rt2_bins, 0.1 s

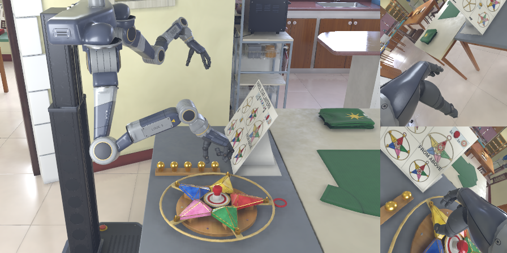R 468 -238 908, 1 0 -100, 97 24 1, 50, tips 15 14 124, 24 79 126, 7 80 125, -10 40 66, -22 39 59. L 420 631 999, -1 0 -100, -90 43 0, 96, tips 15 12 123, 21 -106 124, 4 -106 125, -13 -107 122, -28 -104 102. Base. Camera 352 -1539 1650, 1 90 -43, 100 -1 1

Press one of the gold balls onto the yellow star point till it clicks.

0 128 135 128 128 128 155 121 128 128 128 128 128 128 128 128 128 128 128 128 128 128 128 128 128 128 128 128 128 0 128 128 128 128 128 128 128 128 128 128 128 128 128 128 128 128 128 128
